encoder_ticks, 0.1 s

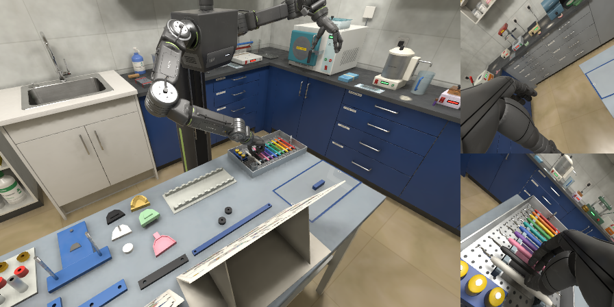R joints 47 53 -87 98 86 -26 -40, 428 -142 41, 3 9 -100, 34 94 10, 13, tips 13 26 105, 20 52 106, 5 52 105, -8 34 55, -18 33 50. L joints 109 51 -90 110 74 -81 61, 540 180 439, 0 0 -100, -100 0 0, 81, tips 13 10 103, 18 -89 104, 3 -90 105, -11 -90 102, -24 -88 86. Torso joints 890. Base. Camera 828 -864 647, -48 64 -60, 80 60 0
2581,2654,1062,3169,3029,1758,1598,13,13,26,105,20,52,106,5,52,105,-8,34,55,-18,33,50,3285,2624,1027,3300,2892,1126,2738,81,13,10,103,18,-89,104,3,-90,105,-11,-90,102,-24,-88,86,890,0,0,2048

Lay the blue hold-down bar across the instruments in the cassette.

2581,2651,1061,3168,3025,1759,1602,13,13,26,105,20,52,106,5,53,106,-8,34,56,-18,33,49,3285,2624,1027,3301,2892,1126,2739,81,13,10,103,18,-89,104,3,-90,105,-11,-90,102,-24,-88,86,890,0,0,2048
